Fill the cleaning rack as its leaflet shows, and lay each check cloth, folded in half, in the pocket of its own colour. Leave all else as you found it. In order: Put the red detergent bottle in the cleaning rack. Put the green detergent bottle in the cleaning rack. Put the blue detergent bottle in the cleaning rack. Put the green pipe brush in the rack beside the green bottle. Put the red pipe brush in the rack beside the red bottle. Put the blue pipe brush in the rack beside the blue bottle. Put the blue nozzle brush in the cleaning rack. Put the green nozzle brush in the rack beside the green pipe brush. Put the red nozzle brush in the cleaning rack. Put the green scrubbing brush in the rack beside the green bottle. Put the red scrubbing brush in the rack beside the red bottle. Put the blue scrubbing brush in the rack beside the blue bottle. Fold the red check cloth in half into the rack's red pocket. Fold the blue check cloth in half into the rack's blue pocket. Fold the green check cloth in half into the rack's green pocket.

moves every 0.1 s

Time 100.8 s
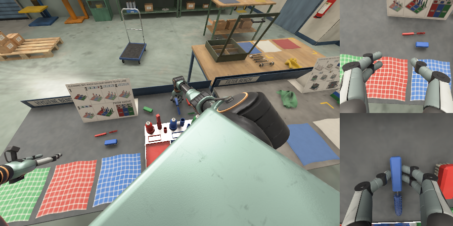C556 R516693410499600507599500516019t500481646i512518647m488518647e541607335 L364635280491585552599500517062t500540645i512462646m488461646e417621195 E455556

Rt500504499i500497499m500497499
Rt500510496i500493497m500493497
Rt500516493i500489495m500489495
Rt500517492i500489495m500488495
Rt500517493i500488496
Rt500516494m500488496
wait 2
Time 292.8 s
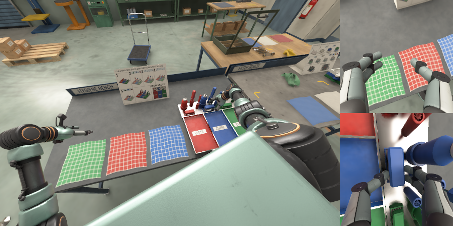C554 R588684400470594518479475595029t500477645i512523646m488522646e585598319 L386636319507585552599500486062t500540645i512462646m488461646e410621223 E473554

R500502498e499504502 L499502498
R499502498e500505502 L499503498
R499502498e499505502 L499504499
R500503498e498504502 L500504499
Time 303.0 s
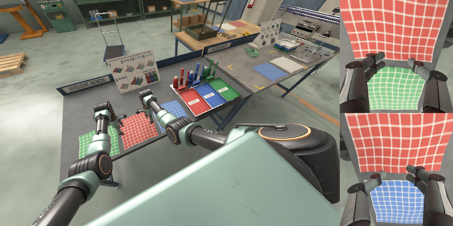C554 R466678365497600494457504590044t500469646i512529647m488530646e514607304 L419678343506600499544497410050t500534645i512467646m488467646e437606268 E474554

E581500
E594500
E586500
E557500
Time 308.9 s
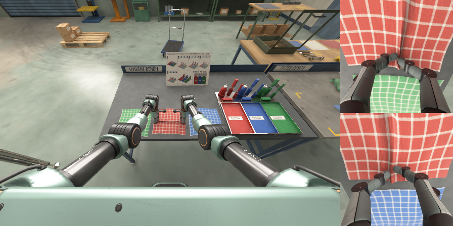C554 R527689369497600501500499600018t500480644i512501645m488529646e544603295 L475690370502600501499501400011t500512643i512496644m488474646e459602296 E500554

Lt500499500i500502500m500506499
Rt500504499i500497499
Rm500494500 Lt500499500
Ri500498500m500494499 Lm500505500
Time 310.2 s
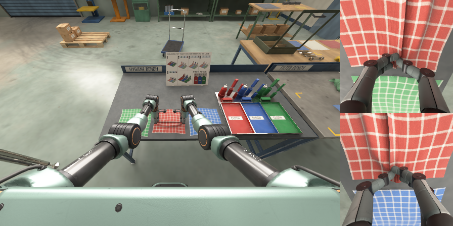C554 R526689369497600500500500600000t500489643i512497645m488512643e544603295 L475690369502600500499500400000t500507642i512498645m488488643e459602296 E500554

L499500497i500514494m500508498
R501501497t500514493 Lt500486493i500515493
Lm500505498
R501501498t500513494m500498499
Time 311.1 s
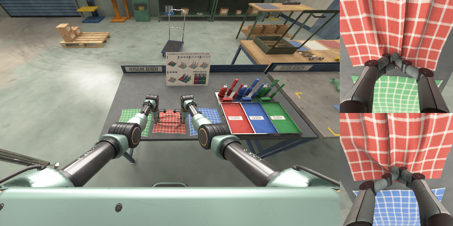C554 R526689369497600500500500600000t500496641i512496645m488508642e544602296 L476690370503600500499500400000t500507643i512498646m488491643e459601297 E500554

Rm500496499
hold
hold
R501497498t500509496 L499497497
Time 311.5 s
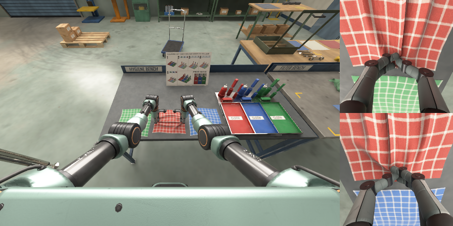C554 R526689369497600500500500600000t500497640i512495644m488507642e544603296 L476690369503600500500500400000t500507643i512498646m488491643e459601297 E500554

R501492498499500500500 L499492497500500499500
R500486498499500501500m500497499 L500485497t500485492m500505498
R500480498m500497499 L500479497499499499500
R499477498499500502500 L501477496499500498500i500516492
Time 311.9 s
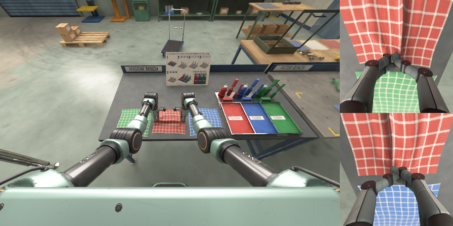C554 R526683369496600499500501600000t500498640i512495644m488506642e543605293 L476683368504600499500499400000t500505642i512499646m488491643e459605292 E500554

R499476498 L501475497499500498500m500506498
R501504498501500499500 L500505498500500501500t500487493i500517491
Rt500508495i500493494 L499515500t500488494i500513493
Lm500508497
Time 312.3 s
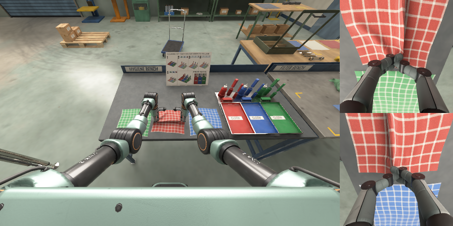C554 R526683369496600499500501600000t500499640i512496644m488506642e543606292 L475684369504600499500499400000t500501641i512506643m488489644e459606292 E500554

hold
Lt500489494m500509497
Rt500507496
Rt500491506i500508503m500507504
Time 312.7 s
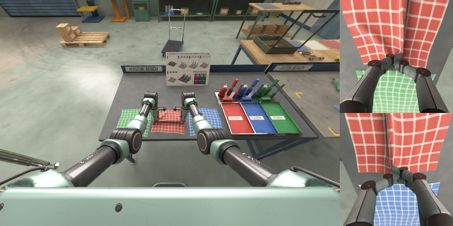C554 R526683369496600499500501600000t500499640i512496643m488506642e543606292 L475684369504600499500499400000t500501641i512506643m488490644e459606293 E500554

R500499499t500494506m500503504 Lt500489494
Rt500495505 Lm500509496
Rt500497504m500498502
Rm500496500 Lt500489494m500510496
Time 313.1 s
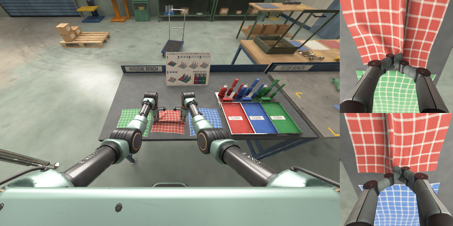C554 R526683369496600499500501600000t500500643i512501645m488510647e543606292 L476684368504600499500499400000t500501641i512506643m488490644e459605292 E500554

R499498498t500485503i500513501m500504500
R498498497t500478502i500521501m500513499 L500499498500500499500
R497497497t500469503i500528502m500522500 L500499498500500498500
R496497497500500499500t500470501i500528501m500526500 L500499498500500498500
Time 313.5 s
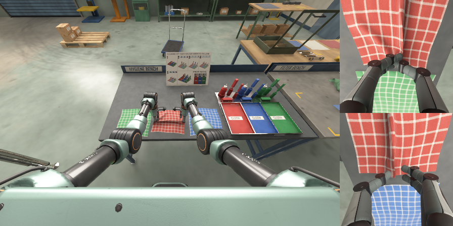C554 R525683368496600499500501600031t500475645i512523647m488524647e543606292 L476684368506600499500499400000t500500641i512506644m488490644e459606292 E500554

R495497496t500479500i500522500m500520500 L500500498501500498500
R494498496500499498500t500488500 L500500498501499497500t500489494
R493500496 L500500498500499497500t500489494
R493501496501500499500 L500499498500500497500
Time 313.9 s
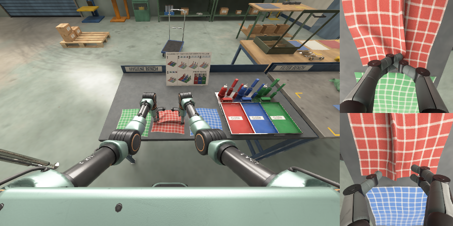C554 R523683367499600500500500600063t500459646i512540647m488539647e541606292 L476684368509600500501499400000t500500641i512505644m488494643e458607292 E500554

R495503496501500499500 L500499499500500497500
R497505497500500499500 L500500498500500497500
R498505498 L500500499501500497500
R500506498 L501500498501500497500
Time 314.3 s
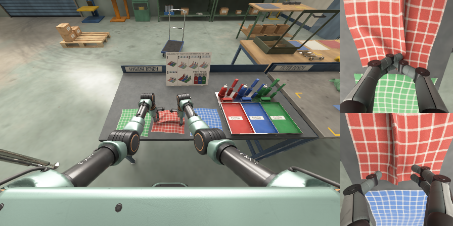C554 R521685367500600500500500600063t500459646i512540647m488540647e540605292 L476685368514599500501500400000t500499641i512505644m488494643e457607291 E500554

R500505498 L501499498500500497500
R501504499 L501499498500500498500
R501503499 L500500498500500498500
R501503498
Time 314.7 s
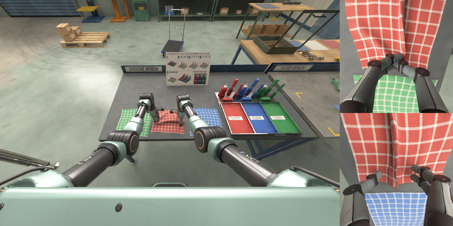C554 R521688367500600500500500600064t500459646i512540647m488540647e540604293 L476685368517599500501500400000t500499641i512505644m488494643e456608291 E500554

hold
R500499498
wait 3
R500499498
R500500498
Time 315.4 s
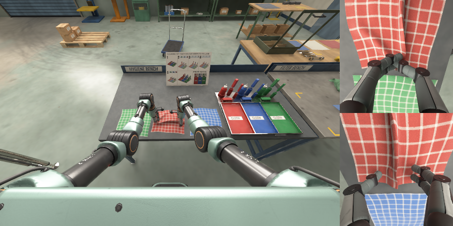C554 R521688367500600500500500600064t500459646i512540647m488540647e540603294 L476685368517598500501500400000t500499641i512505644m488494643e456608291 E500554

R500500498
R501500498
R501501498
R501501498
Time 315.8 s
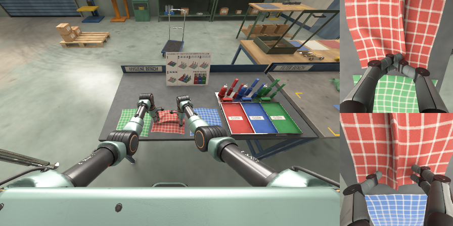C554 R521689367500600500500500600064t500459646i512540647m488540647e540603294 L476685368517598500501500400000t500499641i512505644m488494643e456608291 E500554

R500501498
hold
hold
Rm500502500
R500501497
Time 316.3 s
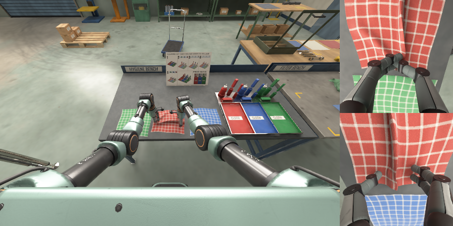C554 R521689368500600500500500600063t500459646i512539646m488539646e540602295 L476685368517598500501500400000t500499641i512505644m488494643e456608292 E500554

Rm500503501
hold
Rt500508500i500493501m500493501
Rt500512500i500488500m500488500
Rt500512500i500488500m500488500
Rt500511500i500488500m500488500
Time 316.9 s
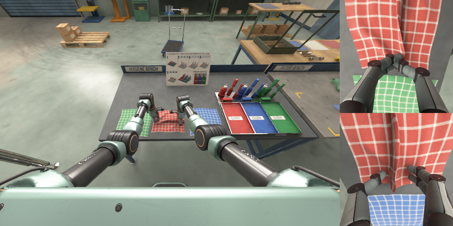C554 R521689368500600501500499600045t500469646i512529647m488533647e540602295 L476685368517598500501500400000t500499641i512505644m488494643e456608291 E500554

Rt500509498i500494499m500492499
Rt500519494i500487496m500482496
Rt500527489i500480493m500474493
hold
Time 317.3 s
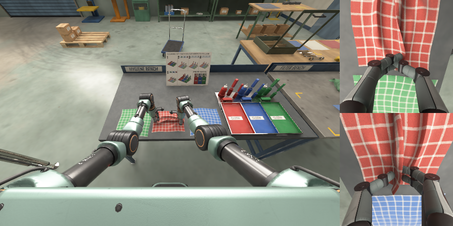C554 R521690367500600500500500600003t500493638i512512642m488514643e540602295 L476685368517598500501500400000t500499641i512505644m488494643e456608291 E500554

R501499497t500511497i500489498m500487497
Rt500499503i500497502m500497501
Rt500496504i500500502m500500502 Li500507495
R501497497t500495504i500501502m500501502
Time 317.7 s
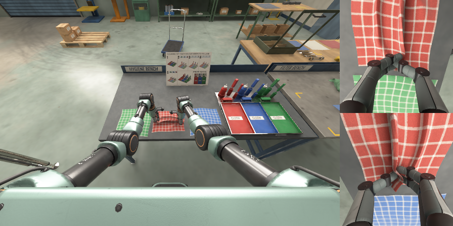C554 R521690367500600500500500600000t500493641i512509644m488510644e540602295 L476685368517598500501500400000t500499641i512504644m488494643e456608291 E500554

R501497497t500496503
Rt500497502i500502501m500502501
Rt500486503i500511502m500511502 Li500508495
Rt500485503i500512502m500513502
